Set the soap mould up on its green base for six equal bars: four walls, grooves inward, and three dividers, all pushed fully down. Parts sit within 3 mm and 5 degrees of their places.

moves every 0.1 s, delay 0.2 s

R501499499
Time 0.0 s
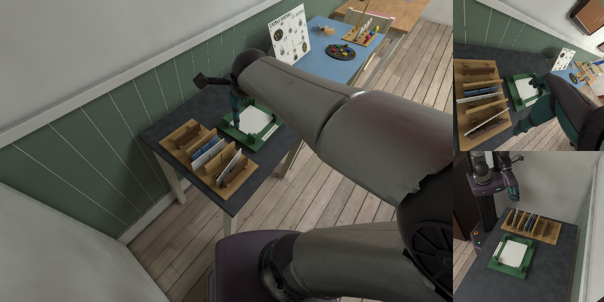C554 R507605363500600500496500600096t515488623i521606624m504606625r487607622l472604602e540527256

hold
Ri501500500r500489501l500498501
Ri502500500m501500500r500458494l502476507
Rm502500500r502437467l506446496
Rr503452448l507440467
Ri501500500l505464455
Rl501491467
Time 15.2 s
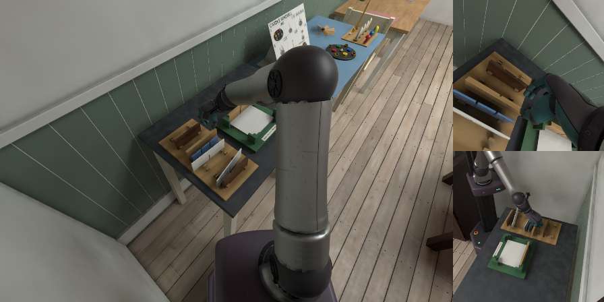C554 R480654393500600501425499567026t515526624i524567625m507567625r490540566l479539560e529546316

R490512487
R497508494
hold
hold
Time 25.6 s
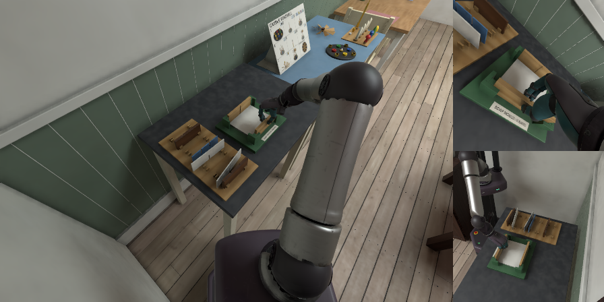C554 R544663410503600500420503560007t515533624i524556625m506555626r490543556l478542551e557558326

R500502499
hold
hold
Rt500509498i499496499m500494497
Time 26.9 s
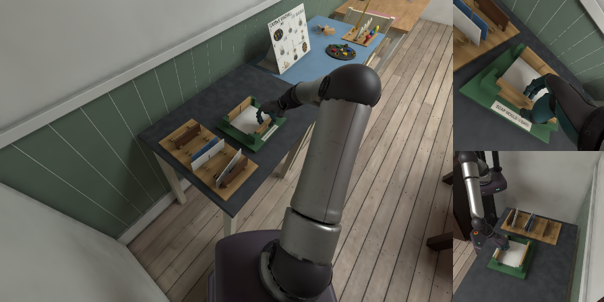C554 R545666410503600500420503560028t515524625i524567625m506568626r490542559l478540554e558559327

R500492499r500500502l500500502
R500480499r500500502l500500501
R493470498500501501500
R479466495500501503500l501500501
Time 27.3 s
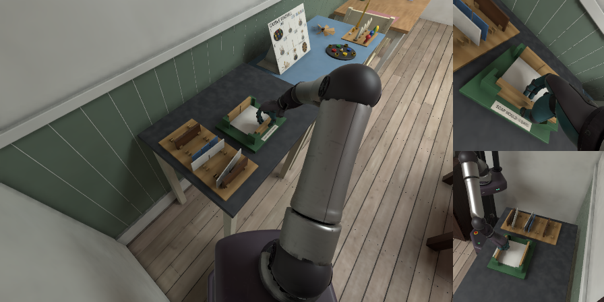C554 R545665410503600500420503560027t515526625i524567625m506568626r490540565l478540558e558559326

R460473491500501503500l501499502e480482487
R442484488500501502500l500499501e473483489
R430493486500502501500l500499501e468485491
R425498485e467488492
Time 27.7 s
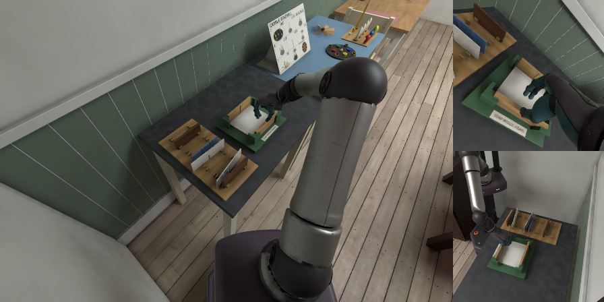C554 R538655408501600500421501561026t515526625i524567625m506568626r490540566l479540559e554553322

R424499485501502500500
R424499485500502500500
R423499485500503500500
R424499485
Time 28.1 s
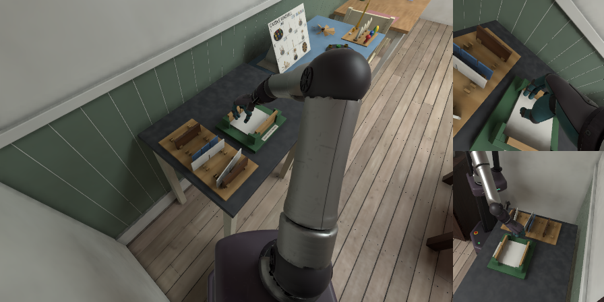C554 R513653404500600500422500563026t515526625i524567625m506568626r490540566l479539560e543548319

R424499484501502500500
R425498485501502500500
R427499485501502500500
R431501486500502501500e453506493
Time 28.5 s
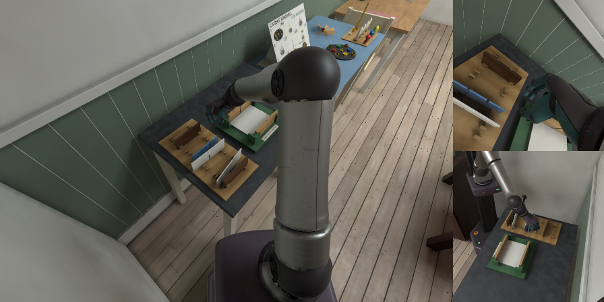C554 R486653399500600500424500565026t515526625i524567625m506568626r490540566l479539560e530547317

R445506489e460508495
R463511492500501500500e472510500
R481512495e486509503
R493507498e494505503
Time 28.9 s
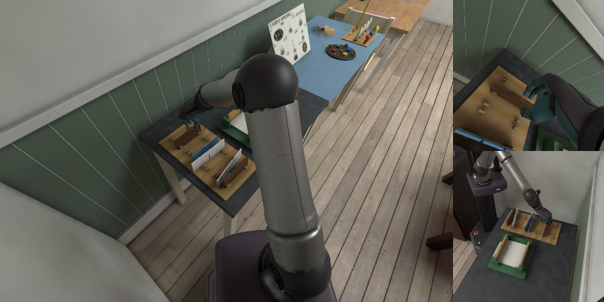C554 R461654394500600500425500567026t515526625i524567625m506568626r490540566l479539560e514549315

hold
hold
hold
hold
